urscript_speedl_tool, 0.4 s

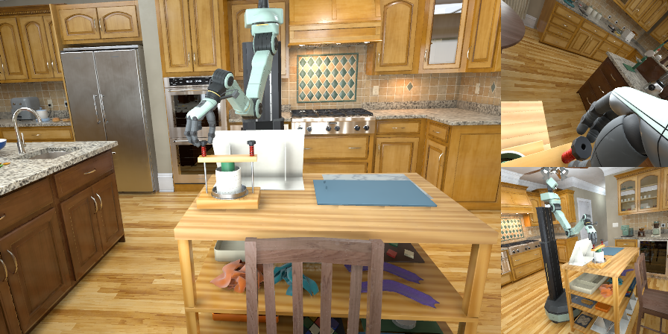R -194 238 1257, 0 100 1, -78 1 -63, 40, tips 20 27 149, 31 86 150, 8 85 150, -14 49 73. Base. Camera 496, -1 27 96, 100 3 0

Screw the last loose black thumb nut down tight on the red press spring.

speedl(in_tool([-0.002, 0.000, 0.001, 0.00, 0.00, -1.45]), a=5)
rq_move(167)
set_thumb([0.000, 0.000, 0.000])
set_index([0.000, 0.000, 0.000])
set_middle([0.000, 0.000, 0.000])
set_ring([0.001, -0.003, 0.011])
set_base([0.000, 0.000, 0.000])
